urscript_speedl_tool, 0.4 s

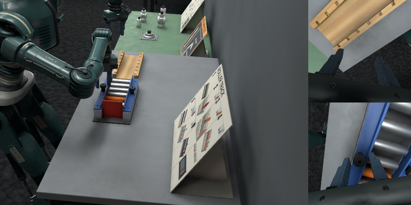R -170 774 1523, 0 100 1, 90 0 43, 39. L -154 707 1944, 0 100 0, -81 0 -58, 66. Base. Camera 858, 3 49 87, 100 -5 0

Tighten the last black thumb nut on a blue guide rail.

speedl(in_tool([0.000, 0.000, 0.000, -0.01, 0.01, -1.06]), a=5) # right
rq_move(165) # right
speedl(in_tool([0.000, 0.000, 0.000, 0.00, 0.00, 0.00]), a=5) # left
rq_move(102) # left
set_base([0.000, 0.000, 0.000])
